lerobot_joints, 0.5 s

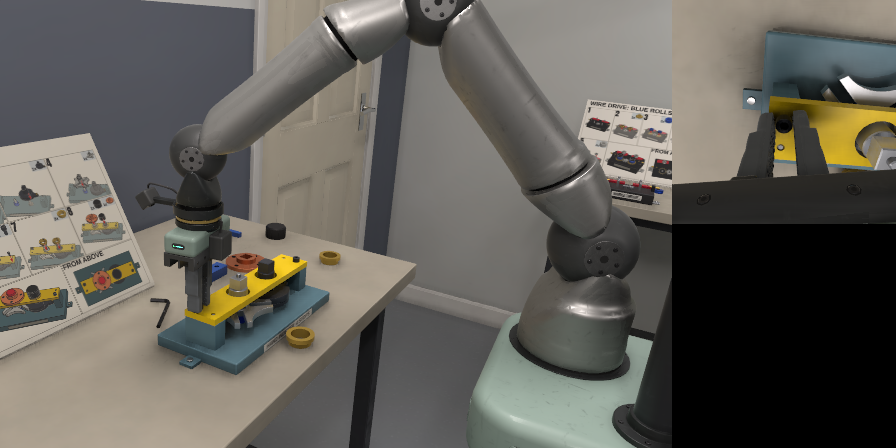R joints -19 35 3 97 -3 48 14, 548 193 947, 0 -1 -100, 16 -99 1, 14. Torso joints 545. Camera 52 833 1360, 38 -86 -33, -90 -43 8
{"j1.pos": -18.6, "j2.pos": 35.3, "j3.pos": 3.3, "j4.pos": 96.8, "j5.pos": -3.1, "j6.pos": 48.0, "j7.pos": 14.0, "grip.pos": 13, "t1.pos": 544.7}

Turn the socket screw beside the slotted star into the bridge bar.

{"j1.pos": -18.9, "j2.pos": 35.3, "j3.pos": 2.9, "j4.pos": 96.7, "j5.pos": -2.8, "j6.pos": 48.0, "j7.pos": 15.3, "grip.pos": 10, "t1.pos": 544.7}
